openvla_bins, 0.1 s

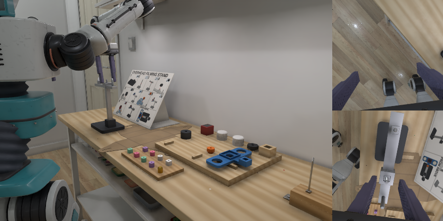R -270 -142 1116, 14 99 7, 80 -15 58, 48. L -631 -158 1198, 1 97 23, 100 -2 5, 128. Base. Camera 359, -1 -97 -23

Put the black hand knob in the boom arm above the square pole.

144 121 117 128 127 128 138 128 128 128 128 128 128 255 128 128 128
